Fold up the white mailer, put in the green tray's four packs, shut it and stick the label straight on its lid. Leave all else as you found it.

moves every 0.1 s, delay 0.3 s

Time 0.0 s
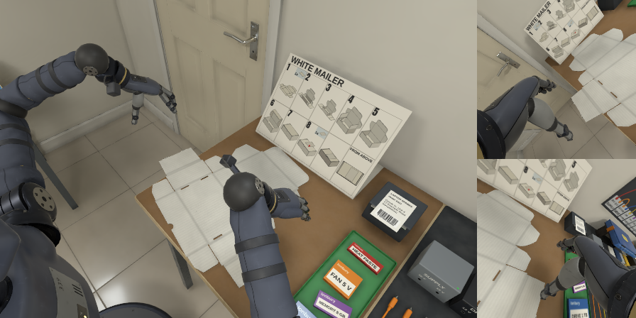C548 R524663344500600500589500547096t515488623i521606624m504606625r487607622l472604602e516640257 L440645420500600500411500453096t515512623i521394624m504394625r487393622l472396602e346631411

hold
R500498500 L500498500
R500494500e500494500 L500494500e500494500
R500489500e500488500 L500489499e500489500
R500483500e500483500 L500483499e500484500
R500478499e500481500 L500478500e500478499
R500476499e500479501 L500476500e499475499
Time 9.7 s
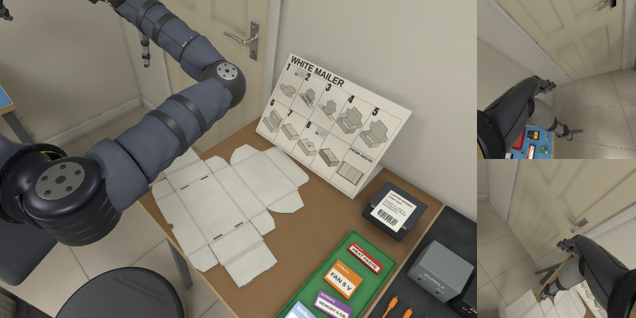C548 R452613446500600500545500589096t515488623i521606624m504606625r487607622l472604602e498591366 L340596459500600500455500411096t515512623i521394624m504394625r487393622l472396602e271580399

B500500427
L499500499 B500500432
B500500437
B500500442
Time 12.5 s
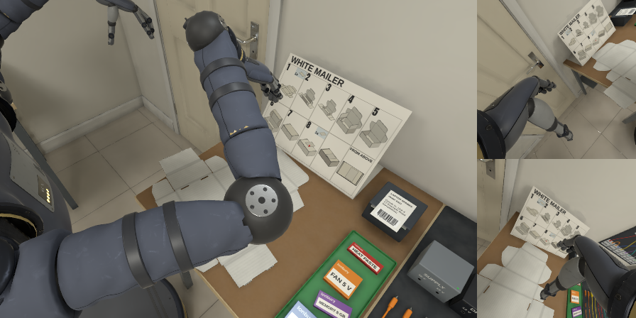C548 R507613393500600500584500554096t515488623i521606624m504606625r487607622l472604602e507591306 L424615469505599484405500469096t515512623i521394624m504394625r487393622l472396602e333607450

L561541471500527494500e554529504
L563535464502528493500e557523501
L563529458504528493500e558517498
L559524455506527493500e557510496
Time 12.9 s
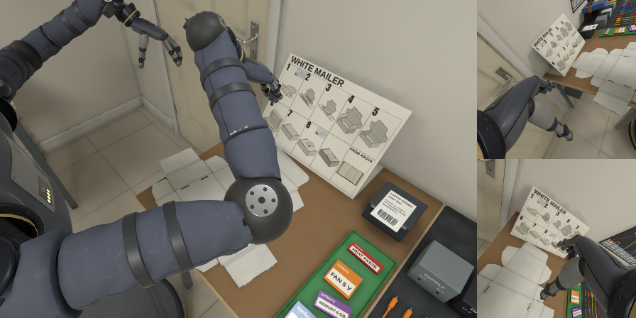C548 R507613394500600500584500554096t515488623i521606624m504606625r487607622l472604602e507591306 L446635462505597477400507505096t515512623i521394624m504394625r487393622l472396602e354622452

L554519455507525494500e553504494
L546514457508523494500e548499493
L538510462508520495500e541497492
L530507468507516496500e533496493
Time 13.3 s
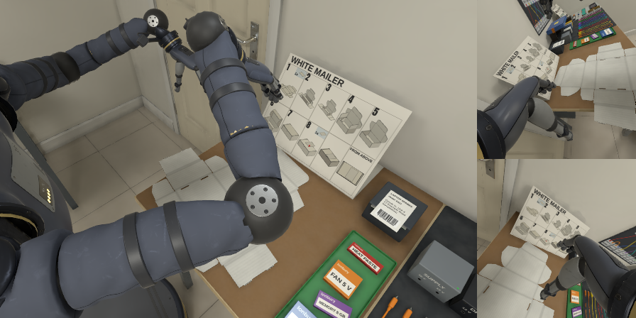C548 R507613393500600500584500554096t515488623i521606624m504606625r487607622l472604602e507591306 L472647445505598480412514545096t515512623i521394624m504394625r487393622l472396602e379627451

L522504476505512496500e525496494
L514502484503508497500e515497496
L506501492502504498500
hold
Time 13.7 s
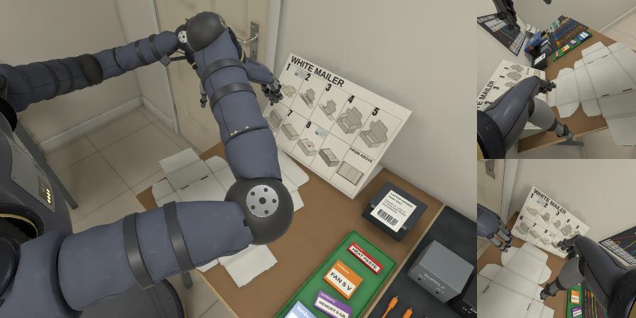C548 R507613393500600500584500554096t515488623i521606624m504606625r487607622l472604602e507591306 L487651430507599489428512569096t515512623i521394624m504394625r487393622l472396602e394626447

L500499500500500500500
hold
hold
hold
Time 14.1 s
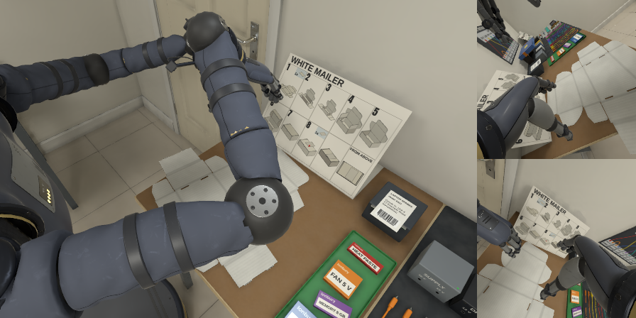C548 R507613393500600500584500554096t515488623i521606624m504606625r487607622l472604602e507591306 L490652426509599491433512573096t515512623i521394624m504394625r487393622l472396602e396625447

hold
R499500500
R497502501501500502500
R494505503503499505500e501504498
R491507505505499508500e501502497
R488509507506499510500e502504494
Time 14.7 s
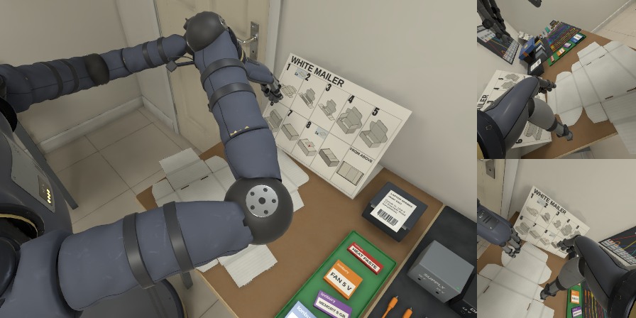C548 R507613394500600500584500554096t515488623i521606624m504606625r487607622l472604602e507591306 L490651427508599491433512573096t515512623i521394624m504394625r487393622l472396602e396625447

R485510508507499513500e502508495
R481510509508499516500e502508494
R476511509510500520500e503509492
R473509510511501523500e503510490
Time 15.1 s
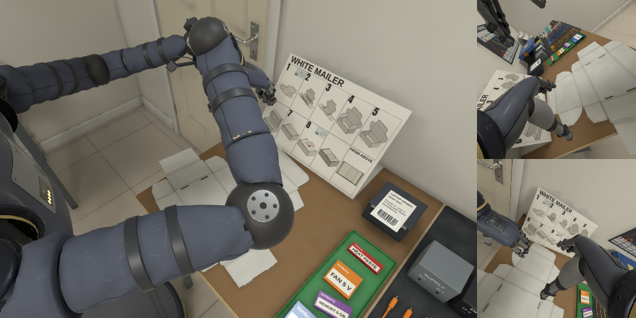C548 R502616396487599507583506556096t515488623i521606624m504606625r487607622l472604602e507593304 L490651427508599491433512573096t515512623i521394624m504394625r487393622l472396602e396625447

R471506510511502527500e503511489 L500500500
R468502510512503531500e502514490
R468497509512505534500e502515488
R468490508512507537500e502514487
